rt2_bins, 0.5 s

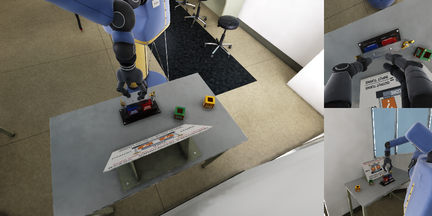R 389 -655 183, 0 -1 -100, 86 50 0, 30, tips 0 -27 177, 15 26 178, -15 26 178. Base. Camera 728 -991 783, -25 48 -84, 86 50 3

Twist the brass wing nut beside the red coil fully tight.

0 142 150 128 129 128 199 204 128 128 128 128 128 128 128 128 128 128 128 128
